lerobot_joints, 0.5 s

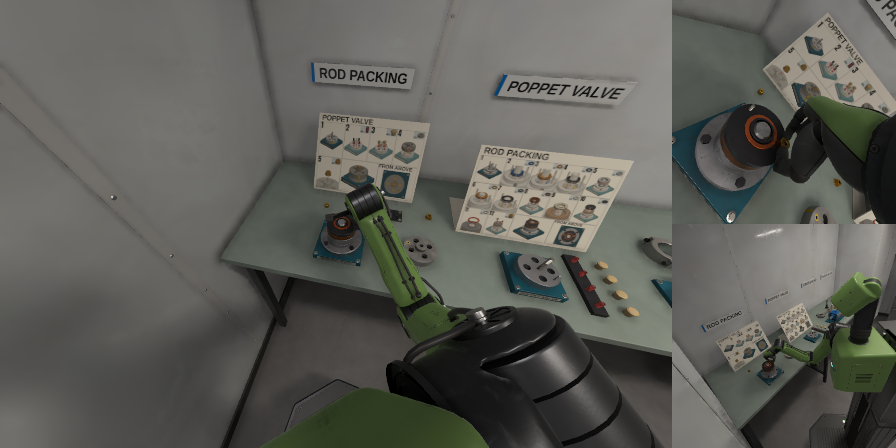R joints 17 19 117 -99 18, 522 -296 108, -1 -13 -99, 94 -34 4, 5, tips 18 32 107, 18 60 109, 6 45 63, -10 43 56. Torso joints 735. Base. Head -26 49. Camera 121 -34 638, 59 -29 -75, -44 -90 0
{"j1.pos": 17.1, "j2.pos": 19.1, "j3.pos": 116.6, "j4.pos": -98.7, "j5.pos": 17.6, "grip.pos": 5, "thumb_x.pos": 17.9, "thumb_y.pos": 32.2, "thumb_z.pos": 106.9, "index_x.pos": 18.4, "index_y.pos": 59.6, "index_z.pos": 108.5, "middle_x.pos": 6.3, "middle_y.pos": 44.8, "middle_z.pos": 62.9, "ring_x.pos": -9.9, "ring_y.pos": 42.9, "ring_z.pos": 55.9, "t1.pos": 735.2, "forward.pos": 0.0, "left.pos": 0.0, "turn_left.pos": 0.0, "pan.pos": -25.9, "tilt.pos": 48.7}

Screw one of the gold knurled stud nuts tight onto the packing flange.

{"j1.pos": 18.0, "j2.pos": 19.2, "j3.pos": 117.6, "j4.pos": -100.3, "j5.pos": 17.4, "grip.pos": 0, "thumb_x.pos": 20.1, "thumb_y.pos": 50.1, "thumb_z.pos": 96.2, "index_x.pos": 21.9, "index_y.pos": 42.2, "index_z.pos": 96.6, "middle_x.pos": 6.3, "middle_y.pos": 44.8, "middle_z.pos": 62.8, "ring_x.pos": -9.9, "ring_y.pos": 42.9, "ring_z.pos": 55.8, "t1.pos": 735.7, "forward.pos": -0.2, "left.pos": 0.0, "turn_left.pos": 0.0, "pan.pos": -25.8, "tilt.pos": 48.7}
